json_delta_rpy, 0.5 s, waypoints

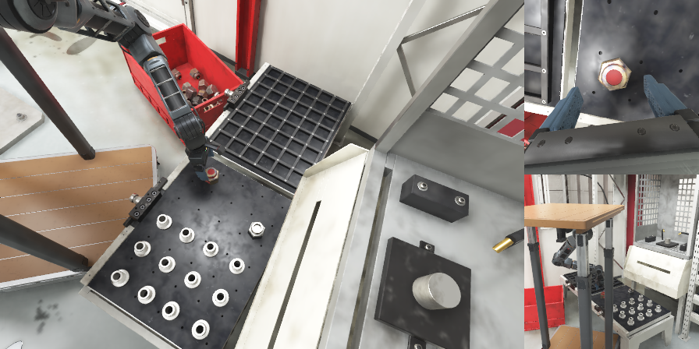R 610 -47 419, 19 -6 -98, -32 -95 0, 94. Camera 600 -593 1342, 20 45 -87, 97 -21 11

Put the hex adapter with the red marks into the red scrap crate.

{"arm": {"position": {"x": 1.0, "y": -1.5, "z": 0.3}}}
